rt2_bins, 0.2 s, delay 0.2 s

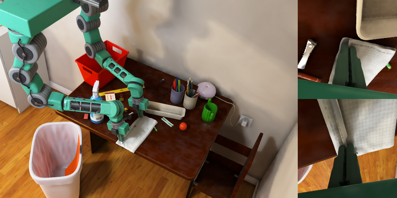R 394 -93 756, 20 0 -98, 98 1 20, 2. L 395 119 755, 20 0 -98, 98 1 20, 2. Base. Camera 966 -1025 2184, -30 64 -70, 87 49 7

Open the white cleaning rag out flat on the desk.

0 127 128 129 128 128 128 223 127 128 129 128 128 128 226 128 128 128
